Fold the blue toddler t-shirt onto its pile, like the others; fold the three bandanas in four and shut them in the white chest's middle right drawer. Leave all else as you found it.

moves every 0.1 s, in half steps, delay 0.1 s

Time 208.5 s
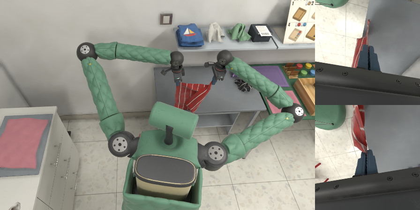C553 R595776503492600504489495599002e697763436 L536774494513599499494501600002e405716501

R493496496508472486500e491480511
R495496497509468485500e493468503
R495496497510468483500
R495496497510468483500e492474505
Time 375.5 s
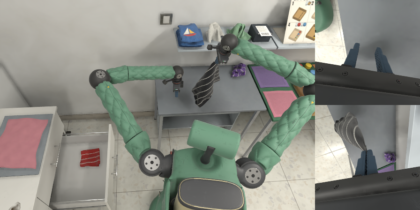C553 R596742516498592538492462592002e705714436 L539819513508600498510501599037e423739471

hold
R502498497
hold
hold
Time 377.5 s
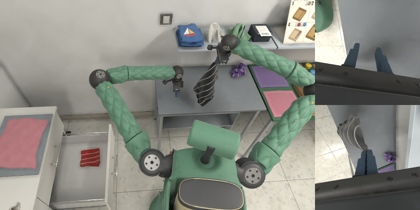C553 R596742516498592538492462592002e705714436 L539819513508600498510501599037e423739471

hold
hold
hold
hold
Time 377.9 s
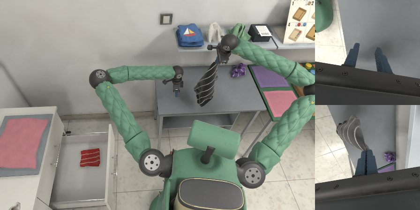C553 R596742516498592538492462592002e705714436 L539819513508600498510501599037e423739471

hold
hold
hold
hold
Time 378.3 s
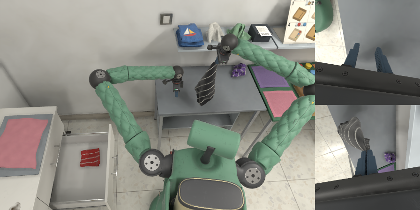C553 R596742516498592538492462592002e705714436 L539819513508600498510501599037e423739471

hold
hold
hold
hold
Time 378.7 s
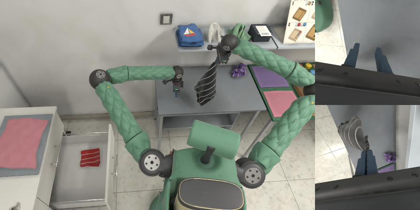C553 R596742516498592538492462592002e705714436 L539819513508600498510501599037e423739471

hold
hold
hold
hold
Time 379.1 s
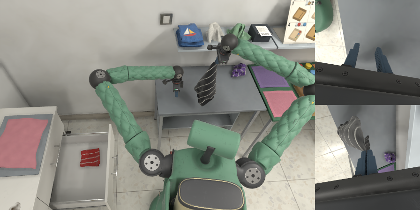C553 R596742516498592538492462592002e705714436 L539819513508600498510501599037e423739471

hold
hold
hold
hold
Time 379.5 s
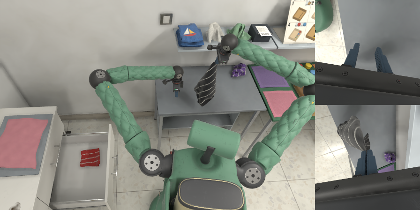C553 R596742516498592538492462592002e705714436 L539819513508600498510501599037e423739471

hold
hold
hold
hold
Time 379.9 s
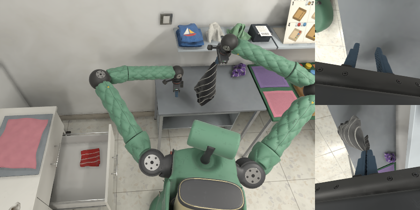C553 R596742516498592538492462592002e705714436 L539819513508600498510501599037e423739471

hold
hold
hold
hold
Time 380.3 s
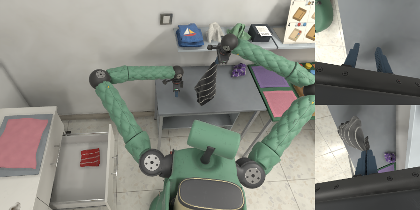C553 R596742516498592538492462592002e705714436 L539819513508600498510501599037e423739471

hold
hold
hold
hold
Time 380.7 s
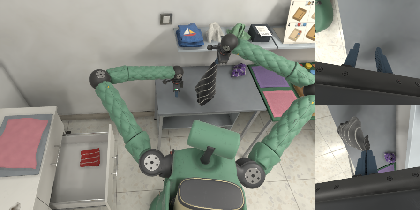C553 R596742516498592538492462592002e705714436 L539819513508600498510501599037e423739471

R499496497500496500500 L498496499499500497500
R500496496500490500500 L496494500500498493500
R502498497500484500500 L494490499500496488500
R501498498498480499500 L492486498501496484500
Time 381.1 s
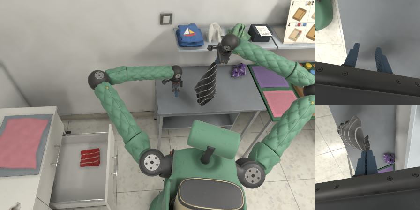C553 R596742515496592538487462592002e705715436 L539819513512599498510501600037e421740470

R501496498498480499500 L493486500501496484500
R499496497498478499500 L494486501499496483503
R499498497498478499500 L497486501499496483500
R501498498498478499500 L497484501499496483500
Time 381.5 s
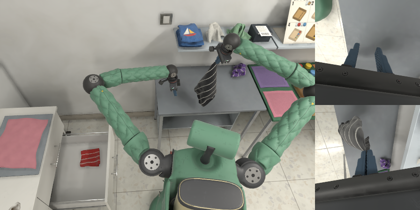C553 R596742515491593535472463589002e707718436 L537817513524597498507500600041e414744466

R501498498500478500500 L500482500501496484495
R501498498499478502500e502514508 L500484500501496484500e483516490
R502498497497478501500 L502482501500496481500
R500496496498478499500 L503480499499496483500
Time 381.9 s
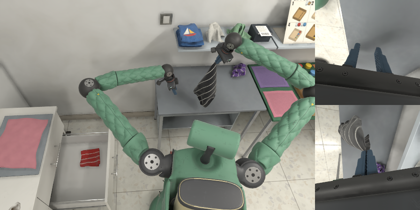C553 R596742515485593532458464583002e708720437 L537814514536593499504500600035e408747462

R501498498498478499500 L503480499499496483500
R501496498498480499500 L503480502501496484500
R501496498498478499500 L503480502499496483500
R500496496498478499500 L504478500500496481503
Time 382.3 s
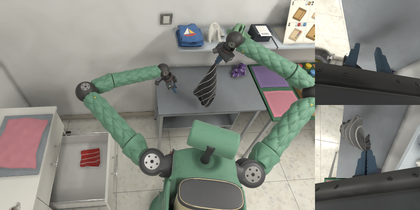C553 R596742515481594528444466576002e709723438 L538811514547588500500500600035e404751459

R502498497498478499500 L507478500500496481500
R502498497498478499500 L509476501501496479495e488520493
R502498497498480499500 L511476502502498478500e488520493
R502498497499480497500 L512474500502498478500
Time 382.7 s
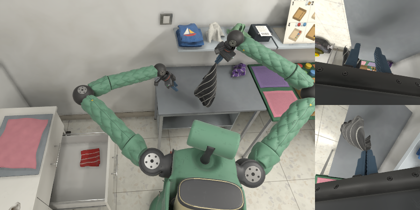C553 R596742515478595524432468566002e709725439 L539807515560580501498500600033e400755456

R501498498499480497500 L512472500502498478500
R501498498499478497500 L515470502502498478500
R501498498497478498500 L518470502502500478500
R502496497497478498500e489506514 L518470502502500478500
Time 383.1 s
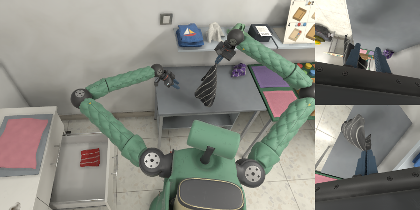C553 R596742515476595519422470554002e708727441 L542802516572569503497500600033e396760453

R502496497499480497500 L518470502502498478500
R502496497499480497500 L521468501500498477500
R502498497499478497500 L523466500502498478500
R501498498499478497500 L524466503502498478500e507522511
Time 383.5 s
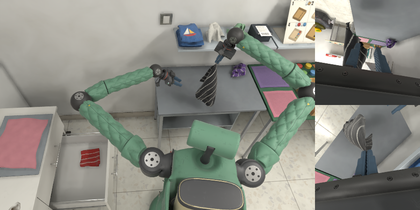C553 R596742515475596514414472542002e707728442 L546796516583556504495500600033e395765453

R501498498498480499500 L525464501502498478500e507524511
R502498497497480498500 L525466501501498479500e507522511
R504498498499482497500 L521472501502498482500
R504496498499488497500 L515476502501500487500
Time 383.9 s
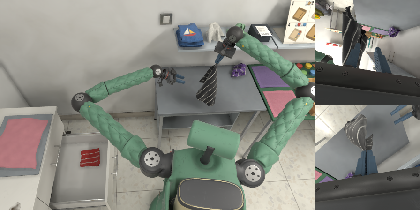C553 R596742515475597508408474528002e706729444 L551790517590543506494500600033e395768453

R502494497 L508486498500500493500
R500496496500498500500
hold
hold
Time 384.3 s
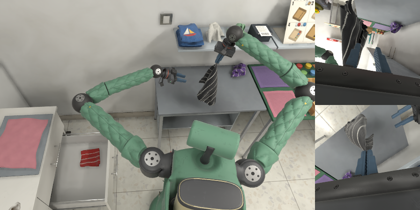C553 R596742515476597507406475525002e705730445 L552788518592539506494500600033e395770454

hold
hold
R504498498 L504496498
hold
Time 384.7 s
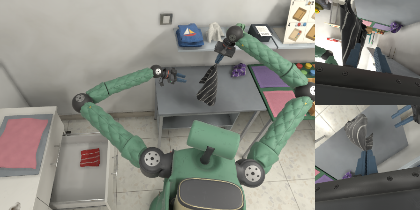C553 R596742515476597507406475525002e705730445 L552788518592539506494500600033e395770454

hold
hold
hold
hold
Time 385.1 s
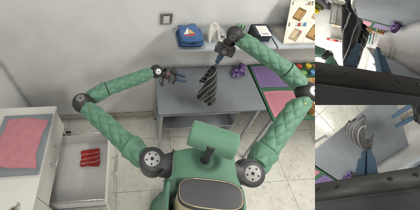C553 R597742515476597507406475525002e705730445 L553788518592539506494500600033e395770454

hold
hold
hold
hold
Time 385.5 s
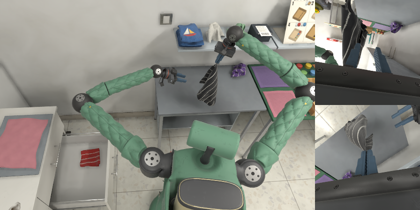C553 R597742515476597507406475525002e705730445 L552788518592539506494500600033e395770454

hold
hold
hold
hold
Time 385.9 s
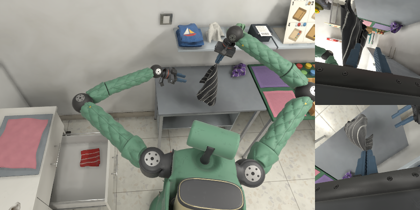C553 R597742515476597507406475525002e705730445 L552788518592539506494500600033e395770454

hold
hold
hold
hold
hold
